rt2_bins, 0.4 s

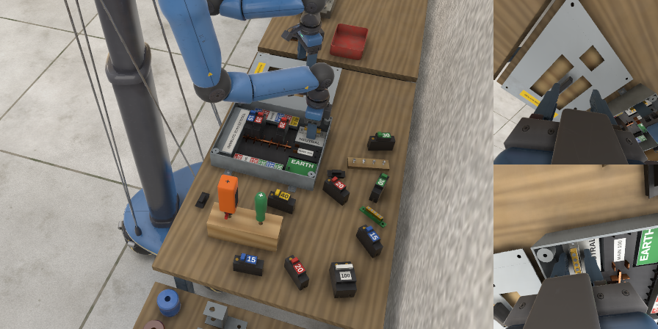R 439 -113 28, 1 -1 -100, -34 -94 0, 32. L 436 117 123, 0 0 -100, 29 -96 0, 60. Base. Camera 189 -1118 1102, 2 63 -78, 100 -4 0

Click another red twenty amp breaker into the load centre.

0 127 125 160 128 128 105 87 128 128 128 128 128 128 92 128 128 128
